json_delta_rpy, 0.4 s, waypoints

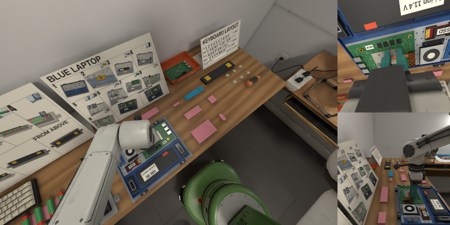R 584 195 43, 0 -1 -100, 4 100 -1, 17. Base. Head -35 68. Camera 489 162 569, 31 -22 -93, -57 -82 0

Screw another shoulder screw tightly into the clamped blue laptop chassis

{"arm": {"position": {"x": 0.2, "y": 2.1, "z": -1.6}, "rotation": {"roll": 0.2, "pitch": 0.1, "yaw": 0.5}, "grip": 0.11}, "base": {"forward": -0.1, "left": 0.0, "turn_left": 0.0}}
